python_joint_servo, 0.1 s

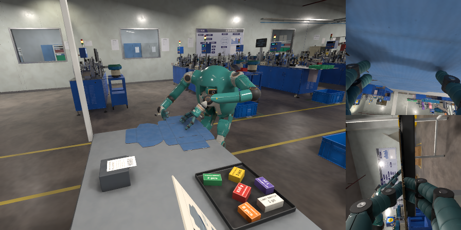R joints 25 45 -11 102 133 -30 89, 534 -167 799, 60 80 0, 0 0 -100, 0, tips 0 -7 145, 12 7 146, -12 7 147. L joints 90 60 -67 103 61 -42 -57, 625 59 823, 50 -50 -71, 65 76 -7, 100, tips 0 59 145, 12 -58 147, -12 -57 147. Torso joints 381. Base. Camera 1604 712 1304, -75 -58 -33, -60 80 -3
right.servo_j([0.442, 0.793, -0.194, 1.787, 2.322, -0.517, 1.550])
right.gripper.move(0.000)
right.move_thumb(0.000, -0.007, 0.145)
right.move_index(0.012, 0.007, 0.146)
right.move_middle(-0.012, 0.007, 0.147)
left.servo_j([1.569, 1.049, -1.175, 1.789, 1.067, -0.738, -1.001])
left.gripper.move(0.100)
left.move_thumb(0.000, 0.059, 0.145)
left.move_index(0.012, -0.058, 0.147)
left.move_middle(-0.012, -0.057, 0.147)
torso.move(0.381)
base.move(0.000, 0.000, 0.000)

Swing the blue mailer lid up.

right.servo_j([0.443, 0.792, -0.194, 1.785, 2.323, -0.520, 1.549])
right.move_thumb(0.000, 0.015, 0.131)
right.move_index(0.012, -0.011, 0.137)
right.move_middle(-0.012, -0.011, 0.137)
left.servo_j([1.564, 1.046, -1.177, 1.786, 1.060, -0.734, -1.000])
left.move_middle(-0.012, -0.058, 0.147)
